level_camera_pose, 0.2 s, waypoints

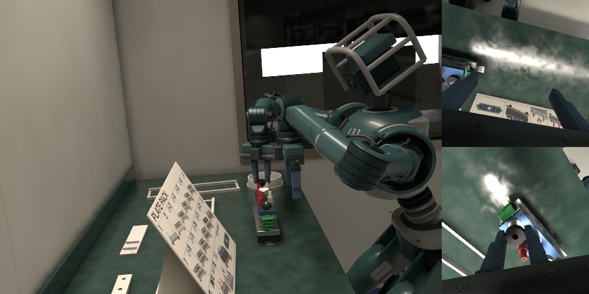R 98 446 1487, 0 100 0, 88 0 -47, 29. L 158 382 1191, 0 100 0, -1 0 -100, 110. Base. Camera 1365, -2 21 98, 100 8 0
R524611622500600500588500453029 L540596548500600500499500400110 B500500500

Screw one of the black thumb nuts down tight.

R524612622500600500588500453000
